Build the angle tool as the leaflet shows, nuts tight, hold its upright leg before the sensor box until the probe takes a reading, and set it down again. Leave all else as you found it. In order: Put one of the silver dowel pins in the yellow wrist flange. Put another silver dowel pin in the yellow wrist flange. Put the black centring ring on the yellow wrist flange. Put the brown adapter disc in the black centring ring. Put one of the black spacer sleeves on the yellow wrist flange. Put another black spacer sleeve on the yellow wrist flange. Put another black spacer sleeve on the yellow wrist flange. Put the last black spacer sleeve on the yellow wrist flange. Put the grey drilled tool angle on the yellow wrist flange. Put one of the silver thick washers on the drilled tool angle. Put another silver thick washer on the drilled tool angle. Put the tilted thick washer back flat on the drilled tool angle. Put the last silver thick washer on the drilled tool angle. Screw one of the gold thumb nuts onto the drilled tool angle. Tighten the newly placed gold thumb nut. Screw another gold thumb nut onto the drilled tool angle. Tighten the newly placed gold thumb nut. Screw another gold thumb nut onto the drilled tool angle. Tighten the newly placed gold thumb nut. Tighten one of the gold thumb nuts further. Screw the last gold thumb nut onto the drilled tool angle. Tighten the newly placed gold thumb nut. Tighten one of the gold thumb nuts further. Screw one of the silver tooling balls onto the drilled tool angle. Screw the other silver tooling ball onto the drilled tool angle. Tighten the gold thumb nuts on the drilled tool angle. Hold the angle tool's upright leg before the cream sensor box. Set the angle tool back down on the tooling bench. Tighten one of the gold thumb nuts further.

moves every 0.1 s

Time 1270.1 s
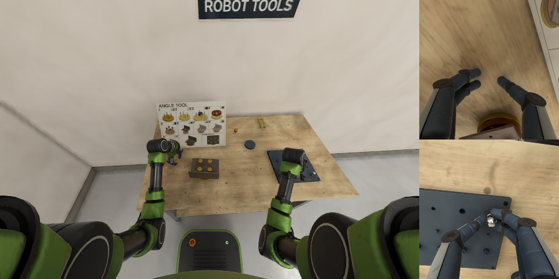C551 R606686334500600500403500474004t500489646i512511647m488510646e558658254 L447689359500600500553500585028t500523646i512478647m488478646e443657261 E500552

R499490499
R499491499
hold
hold
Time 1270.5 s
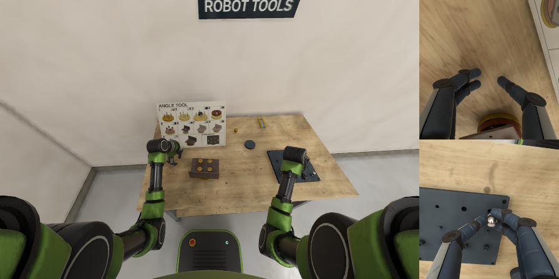C551 R606683334500600500403500474004t500490646i512511647m488510646e559658255 L448689359500600500553500585028t500523646i512478647m488478646e443657261 E500552

R500498499t500503499m500499500
Ri500497499
Rt500502499
hold
Ri500498499
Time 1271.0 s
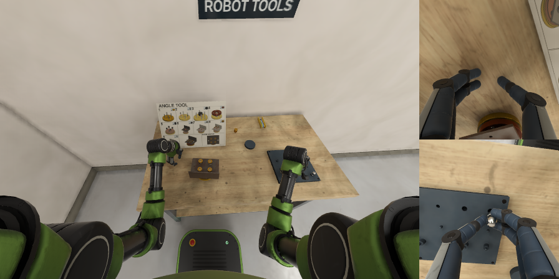C551 R606683334500600500403500474004t500490646i512511647m488510646e559658255 L448689359500600500553500585028t500523646i512478647m488478646e443657261 E500552

Rt500502499m500499500
hold
Ri500497499
R499497500t500503499
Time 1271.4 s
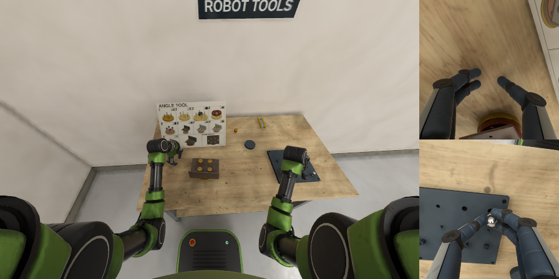C551 R606683334500600500403500474004t500490646i512511647m488510647e559658255 L448689359500600500553500585028t500523646i512478647m488478646e443657261 E500552

R497494500
R493487502
R489480503500499500500
R484474504500497500500
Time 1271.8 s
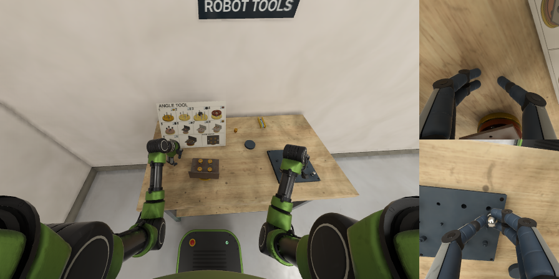C551 R604680335500600500403500474004t500490645i512511647m488511647e559658256 L447689359500600500553500585028t500523646i512478647m488478646e442657261 E500552

R481469506500494500500
R475470506500491500500t500502499
R467476507500488500500
R458483507500486501500
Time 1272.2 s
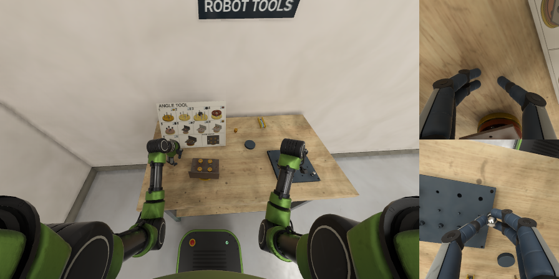C551 R597671337500600500406500466004t500490645i512511647m488511647e559657259 L448689359500600500553500585028t500523646i512478647m488478646e443657261 E500552

R450489507500484501500
R445492508500483501500t500503499
R442494510500482500500i500496499
R441495511500482500500m500498499
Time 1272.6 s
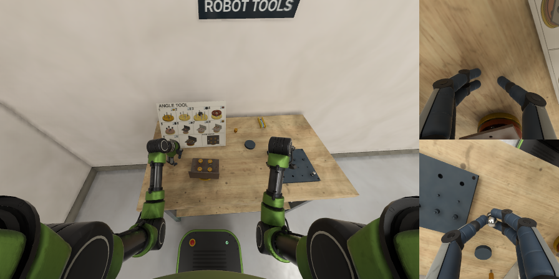C551 R581668340500600500413500450004t500490645i512511647m488511647e556658258 L448689359500600500553500585028t500523646i512478647m488478646e443657261 E500552

R441496510500482500500
R441497509500482501500i500497499m500499499
R441498509500482501500
R440498509500482501500
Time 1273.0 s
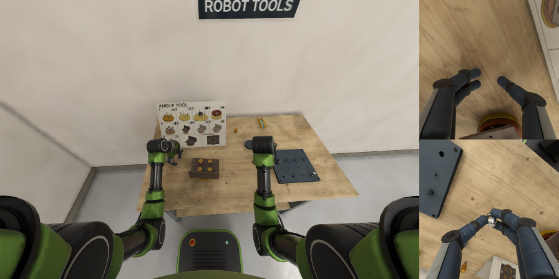C551 R563667343501600500425500434004t500490645i512511647m488510646e553657258 L448689359500600500553500585028t500523646i512478647m488478646e443657261 E500552

R440498510500482501500
R439496511500482501500
R438495511500482501500t500504499i500496499m500498500
R437496510500482501500
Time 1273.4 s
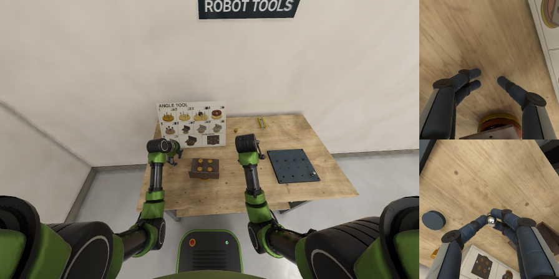C551 R544667347501600500439500421004t500490645i512511647m488511646e550657262 L448689359500600500553500585028t500523646i512478647m488478646e443657261 E500552

R437498507500482501500
R438499504500482501500t500503499i500497499
R439500501500482501500t500502499m500499500
R440499499500482501500
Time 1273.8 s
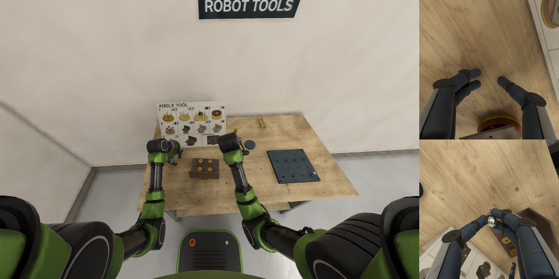C551 R524666349500600499456500410004t500490646i512511647m488511647e545656265 L448689359500600500553500585028t500523646i512478647m488478646e443657261 E500552

R440499498500482501500i500498499m500500499
R440498497501483501500t500501499
R440497497501485501500
R439498497500489500500
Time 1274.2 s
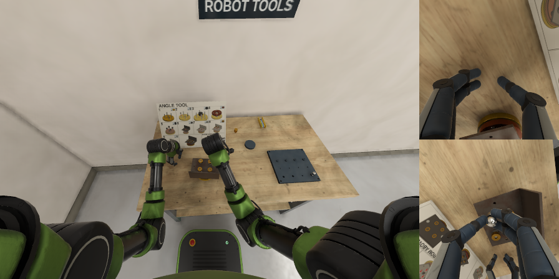C551 R505666348500600500474500404004t500489645i512511647m488511646e539654268 L448689359500600500553500585028t500523646i512478647m488478646e443657261 E500552

R438498498t500504499i500496499m500498500
R440502498
R445506498500499501500
R455512497
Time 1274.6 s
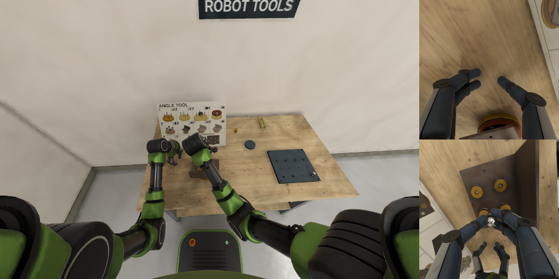C551 R486667348501600499479499402004t500490646i512511647m488511646e530651272 L448689359500600500553500585028t500523646i512478647m488478646e443657261 E500552

R467517497
R479519497t500502499i500497499
R488518497i500498499m500499500
R494513497
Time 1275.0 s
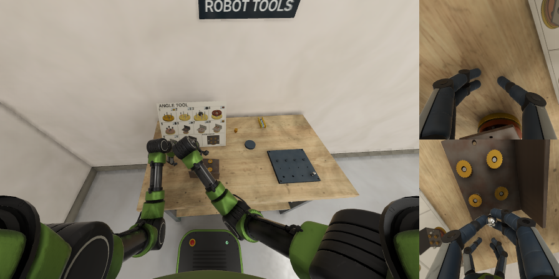C551 R477672347500600499479499402004t500490646i512511647m488511647e527650272 L448689359500600500553500585028t500523646i512478647m488478646e443657261 E500552

R497508498
Rt500501499m500500499
hold
R501499499t500501500
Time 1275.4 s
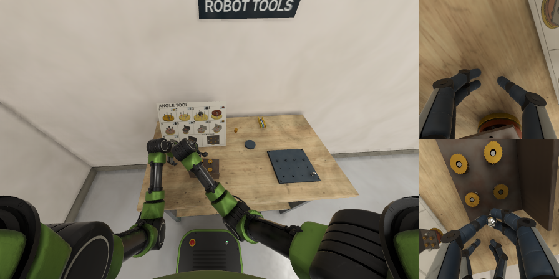C551 R476674347500600499479499402004t500489645i512511647m488511646e527650272 L448689359500600500553500585028t500523646i512478647m488478646e443657261 E500552

Rt500503499i500497499m500498500
Rt500504499
hold
hold
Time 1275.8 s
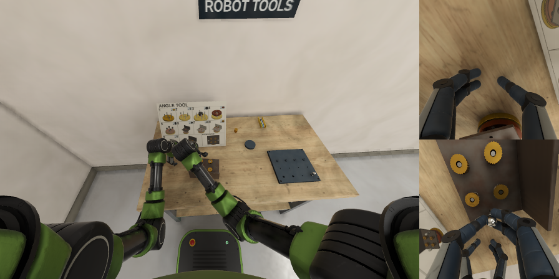C551 R476674347500600499479499402004t500490645i512511647m488511647e527650271 L448689359500600500553500585028t500523646i512478647m488478646e443657261 E500552

hold
Rt500502499m500499499
R501499499
R502499499i500498499
hold
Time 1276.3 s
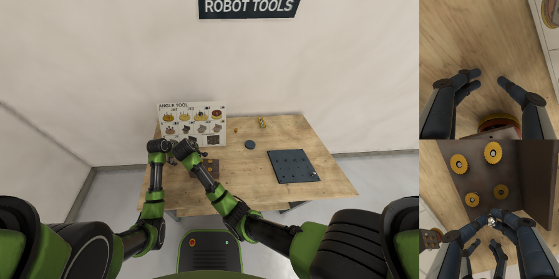C551 R476674347500600499479499402004t500490645i512511647m488511646e527650271 L448689359500600500553500585028t500523646i512478647m488478646e443657261 E500552

Ri500497499
Rt500503499i500496499m500498500
hold
hold
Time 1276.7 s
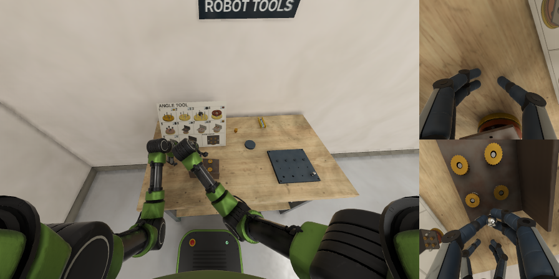C551 R476674347500600499479499402004t500490645i512511647m488511646e528650271 L448689359500600500553500585028t500523646i512478647m488478646e443657261 E500552

Rm500498499
R501500499499500500500i500497499m500499499
R501501499498500500500t500502499i500498499
R501502499496500501500
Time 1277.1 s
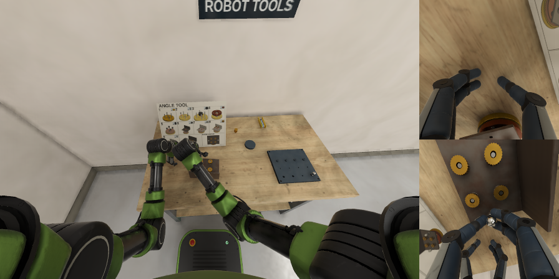C551 R476675347500600499479499402004t500490645i512511647m488511646e528650272 L448689359500600500553500585028t500523646i512478647m488478646e443657261 E500552

R501502499496500501500
R502502499496500501500t500503499i500497499
Rm500498500
R501501499
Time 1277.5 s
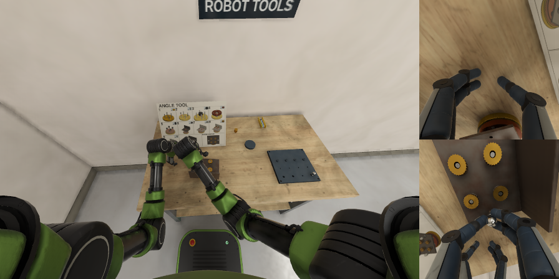C551 R476675347499600494479494402004t500490645i512511647m488511646e527650273 L448689359500600500553500585028t500523646i512478647m488478646e443657261 E500552

hold
hold
hold
Rm500499499
Rt500502499i500498499
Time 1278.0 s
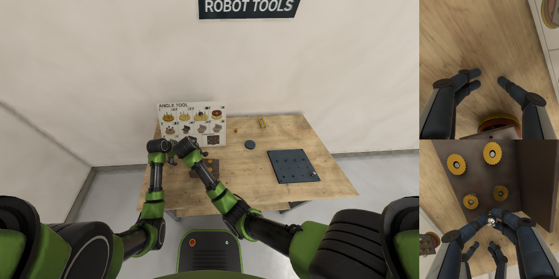C551 R476676347499600494479494402004t500490645i512511647m488510647e527650273 L448689359500600500553500585028t500523646i512478647m488478646e443657261 E500552

hold
hold
R502500498t500504499i500496499
R503500498
hold
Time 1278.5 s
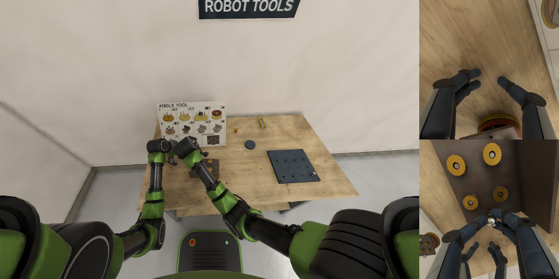C551 R477676346499600494479494402004t500490645i512511647m488511646e528650273 L448689359500600500553500585028t500523646i512478647m488478646e443657261 E500552

R501500499t500503499
hold
Rt500502499i500497499
R501501499m500499500
Rt500501499i500498499
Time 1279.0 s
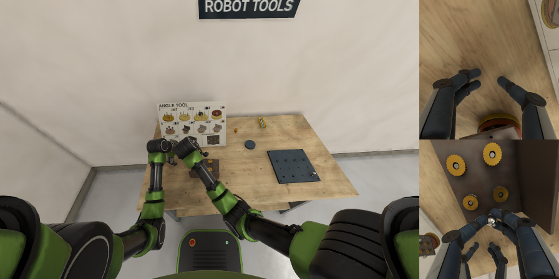C551 R477676346499600494479494402004t500490645i512511647m488511646e528650273 L448689359500600500553500585028t500523646i512478647m488478646e443657261 E500552

hold
R501500499
R501501499t500503499i500497499
R501502500t500504499m500498499
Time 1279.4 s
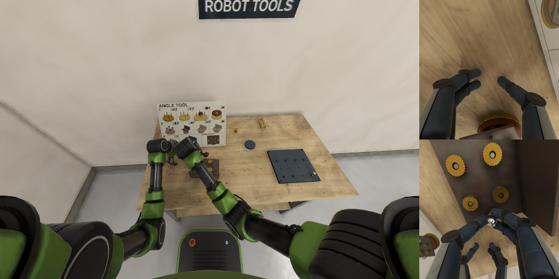C551 R477677346499600494479494402004t500490645i512511647m488511646e528650272 L448689359500600500553500585028t500523646i512478647m488478646e443657261 E500552

R501502500
R501503499t500502499
Ri500498499
Rm500499500
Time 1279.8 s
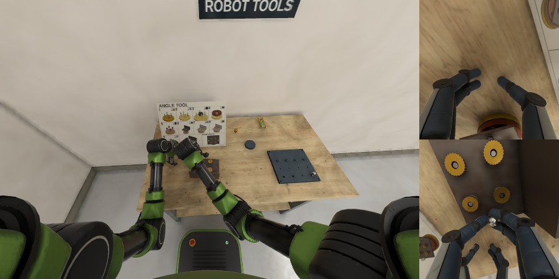C551 R477678347499600494479494402002t500491645i512509646m488510646e528650272 L448689359500600500553500585028t500523646i512478647m488478646e443657261 E500552

hold
hold
R501499499
hold
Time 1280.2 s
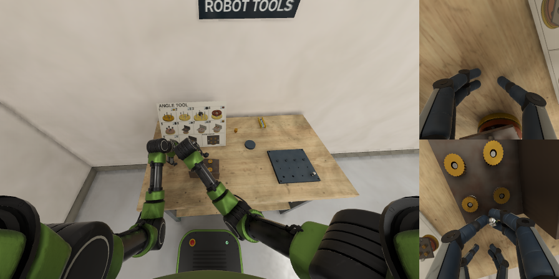C551 R477678347499600494479494402002t500491645i512508646m488511646e528650272 L448689359500600500553500585028t500523646i512478647m488478646e443657261 E500552

hold
R500499499
R500500499
Rm500497499
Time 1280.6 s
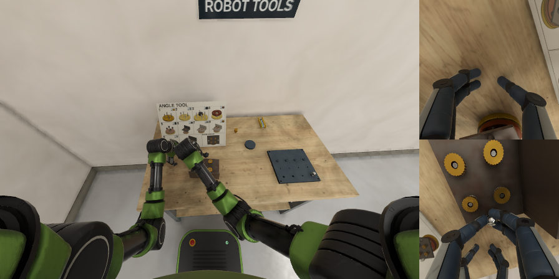C551 R477678347499600494479494402002t500490645i512508646m488511646e528650272 L448689359500600500553500585028t500523646i512478647m488478646e443657261 E500552

R501501499t500503499
R501501498
R501502498
hold
R501502499
Rt500504499i500499500
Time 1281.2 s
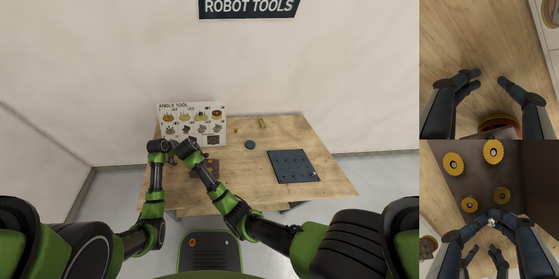C551 R477679346499600494479494402001t500491645i512508646m488510646e528650272 L448689359500600500553500585028t500523646i512478647m488478646e443657261 E500552

hold
Rt500502499
hold
Rt500501500i500501500m500499500
hold
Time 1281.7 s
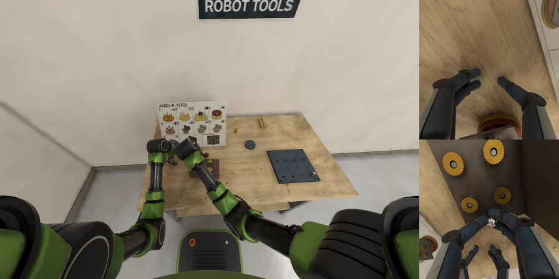C551 R477679347499600494479494402001t500491645i512508646m488510646e528650272 L448689359500600500553500585028t500523646i512478647m488478646e443657261 E500552

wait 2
Rt500501500
R501501498
Rm500500499
Ri500501501
R501501499m500501500
hold
Rt500500499
R500500499
hold
Rt500501500i500499500m500499500
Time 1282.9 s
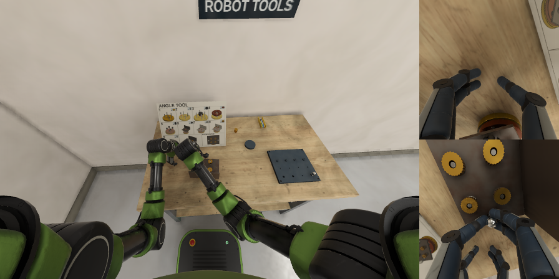C551 R477679347499600494479494402001t500491645i512508646m488510646e528650272 L448689359500600500553500585028t500523646i512478647m488478646e443657261 E500552

Rt500503499i500498499m500497499
Rt500504499
hold
Rt500503499
Ri500499500
Rt500502500m500498500
Rm500499500
R500498499t500501500
R501498499i500500499
R501497499i500501500
R501496499
Rm500499500
R500496499t500500499m500500499
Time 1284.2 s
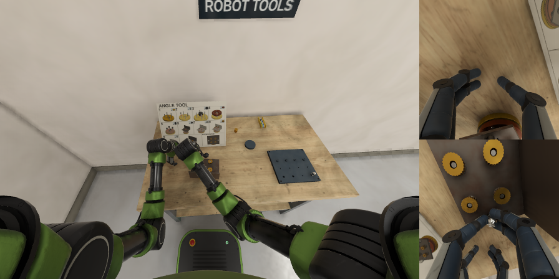C551 R477679346499600494479494402002t500491646i512509646m488511647e528650272 L448689359500600500553500585028t500523646i512478647m488478646e443657261 E500552

Rm500500499
Rt500501500
Rt500503500i500499500m500498500
Rt500505498i500497499m500497499
R501498499
Rt500504498m500497499
Rt500503499i500498499
Rt500502500m500498500
Ri500499500
Rt500502499
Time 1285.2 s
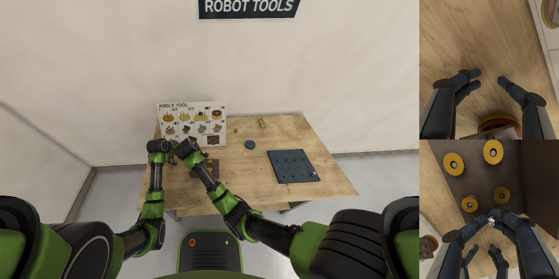C551 R477678346499600494479494402004t500489646i512510647m488512647e528650272 L448689359500600500553500585028t500523646i512478647m488478646e443657261 E500552

Rt500502499m500499499
Rt500501500i500499500m500499500
Rt500499500i500501500m500501500
Rt500498500i500502500m500502500
Rt500496500i500504500m500504500
Rt500495500i500505500m500505500
Rt500490499i500511499m500510499
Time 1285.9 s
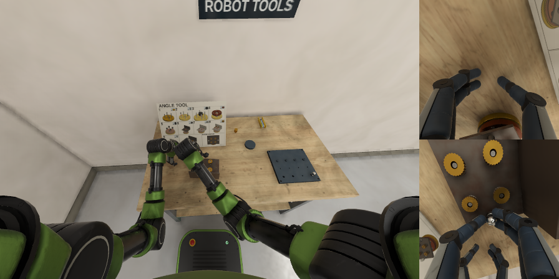C551 R477678347499600494479494402014t500485646i512514647m488516647e528650272 L448689359500600500553500585028t500523646i512478647m488478646e443657261 E500552

Rt500492499i500509499m500507499
Ri500505500m500503500
Rt500499500i500501500
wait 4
R500494499
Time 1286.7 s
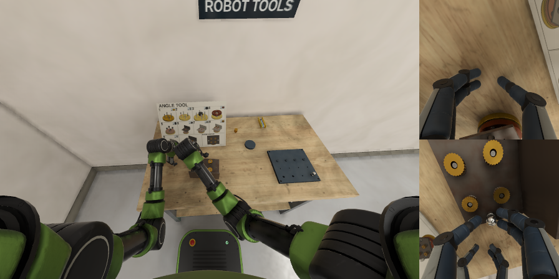C551 R477678347499600494479494402025t500479645i512521647m488521647e528650272 L448689359500600500553500585028t500523646i512478647m488478646e443657261 E500552

R500488498
R501479498
R504474498
R512474499
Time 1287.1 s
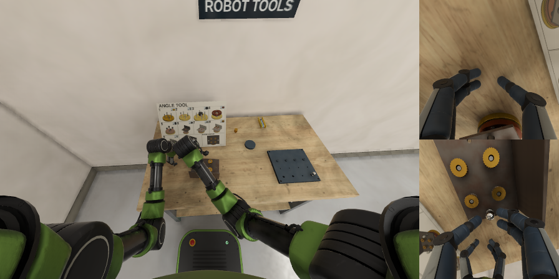C551 R477672346499600494479494402025t500479645i512521647m488521647e527650273 L448689359500600500553500585028t500523646i512478647m488478646e443657261 E500552

R520478501
R519486501
hold
hold
